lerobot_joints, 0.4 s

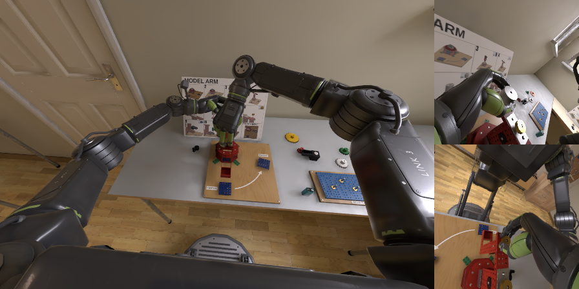R joints 93 13 -92 69 131 -96 -99, 433 -8 1015, -2 2 -100, -92 40 3, 12, tips 17 33 124, 24 56 124, 5 63 125, -10 40 61, -21 39 55. L joints 63 28 -66 65 139 -41 3, 595 -6 1019, -33 -91 -24, -94 34 0, 32, tips 15 -23 124, 23 -70 125, 6 -70 126, -10 -43 56, -22 -42 51. Torso joints 432. Base. Head 5 50. Camera 101 7 1395, 63 5 -77, 8 -100 0
{"right_j1.pos": 93.0, "right_j2.pos": 13.1, "right_j3.pos": -91.5, "right_j4.pos": 68.7, "right_j5.pos": 131.2, "right_j6.pos": -96.5, "right_j7.pos": -99.0, "right_grip.pos": 12, "right_thumb_x.pos": 16.8, "right_thumb_y.pos": 32.6, "right_thumb_z.pos": 123.6, "right_index_x.pos": 24.1, "right_index_y.pos": 56.1, "right_index_z.pos": 124.1, "right_middle_x.pos": 5.3, "right_middle_y.pos": 62.6, "right_middle_z.pos": 125.3, "right_ring_x.pos": -9.9, "right_ring_y.pos": 40.3, "right_ring_z.pos": 61.2, "right_little_x.pos": -20.7, "right_little_y.pos": 39.4, "right_little_z.pos": 55.3, "left_j1.pos": 63.4, "left_j2.pos": 27.9, "left_j3.pos": -66.3, "left_j4.pos": 64.9, "left_j5.pos": 138.6, "left_j6.pos": -40.8, "left_j7.pos": 2.8, "left_grip.pos": 33, "left_thumb_x.pos": 15.3, "left_thumb_y.pos": -23.4, "left_thumb_z.pos": 124.1, "left_index_x.pos": 23.4, "left_index_y.pos": -70.1, "left_index_z.pos": 124.7, "left_middle_x.pos": 6.1, "left_middle_y.pos": -70.1, "left_middle_z.pos": 125.5, "left_ring_x.pos": -10.1, "left_ring_y.pos": -43.2, "left_ring_z.pos": 55.8, "left_little_x.pos": -21.8, "left_little_y.pos": -41.9, "left_little_z.pos": 51.2, "t1.pos": 431.6, "forward.pos": 0.0, "left.pos": 0.0, "turn_left.pos": 0.0, "pan.pos": 4.8, "tilt.pos": 50.4}

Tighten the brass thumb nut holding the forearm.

{"right_j1.pos": 93.2, "right_j2.pos": 19.0, "right_j3.pos": -91.9, "right_j4.pos": 75.9, "right_j5.pos": 131.9, "right_j6.pos": -85.2, "right_j7.pos": -84.8, "right_grip.pos": 0, "right_thumb_x.pos": 18.3, "right_thumb_y.pos": 60.8, "right_thumb_z.pos": 111.1, "right_index_x.pos": 21.4, "right_index_y.pos": 45.6, "right_index_z.pos": 119.7, "right_middle_x.pos": 5.1, "right_middle_y.pos": 44.6, "right_middle_z.pos": 116.3, "right_ring_x.pos": -9.9, "right_ring_y.pos": 40.7, "right_ring_z.pos": 58.0, "right_little_x.pos": -20.8, "right_little_y.pos": 39.4, "right_little_z.pos": 53.1, "left_j1.pos": 63.5, "left_j2.pos": 27.9, "left_j3.pos": -66.4, "left_j4.pos": 64.9, "left_j5.pos": 138.6, "left_j6.pos": -40.8, "left_j7.pos": 2.9, "left_grip.pos": 17, "left_thumb_x.pos": 17.2, "left_thumb_y.pos": -42.4, "left_thumb_z.pos": 119.1, "left_index_x.pos": 22.8, "left_index_y.pos": -60.3, "left_index_z.pos": 122.8, "left_middle_x.pos": 5.7, "left_middle_y.pos": -61.5, "left_middle_z.pos": 122.6, "left_ring_x.pos": -10.2, "left_ring_y.pos": -43.5, "left_ring_z.pos": 55.6, "left_little_x.pos": -21.2, "left_little_y.pos": -41.1, "left_little_z.pos": 52.0, "t1.pos": 431.3, "forward.pos": 0.0, "left.pos": -0.1, "turn_left.pos": 0.0, "pan.pos": 4.6, "tilt.pos": 50.4}
